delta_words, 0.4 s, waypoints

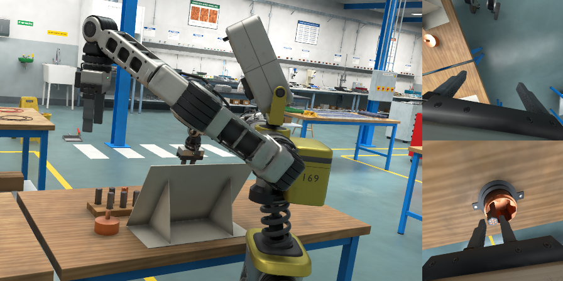R -50 535 2026, -13 98 17, -85 -2 -52, 30. L -251 189 1069, 0 100 0, 5 0 -100, 110. Base. Camera 637, 2 18 98, 99 -12 0

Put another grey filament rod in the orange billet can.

R left 20 up 40 near 40 tipaway 0 L near 1 B500500500
